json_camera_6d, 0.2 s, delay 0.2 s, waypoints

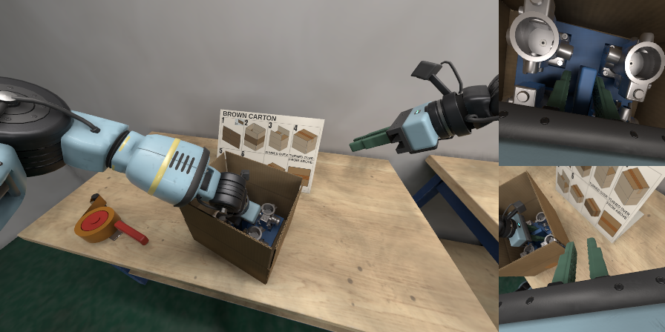R 250 -51 380, -50 20 84, 71 -46 54, 17. L -10 162 540, 17 50 85, 87 33 -37, 32. Base. Head 0 41. Camera 1330, 0 -75 -66
{"right": {"position": [0.250, -0.051, 0.380], "rotation": [-0.498, -0.862, -0.090, 0.705, -0.464, 0.536], "gripper": 0.017}, "left": {"position": [-0.010, 0.162, 0.540], "rotation": [0.465, -0.801, 0.377, 0.868, 0.329, -0.372], "gripper": 0.032}, "base": [0.000, 0.000, 0.000], "head": [0.002, 0.723]}

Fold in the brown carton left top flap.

{"right": {"position": [0.238, -0.036, 0.381], "rotation": [-0.560, -0.824, -0.086, 0.650, -0.501, 0.571], "gripper": 0.000}, "left": {"position": [-0.010, 0.147, 0.525], "rotation": [0.461, -0.802, 0.381, 0.871, 0.325, -0.369], "gripper": 0.032}, "base": [0.000, 0.000, 0.000], "head": [0.014, 0.724]}
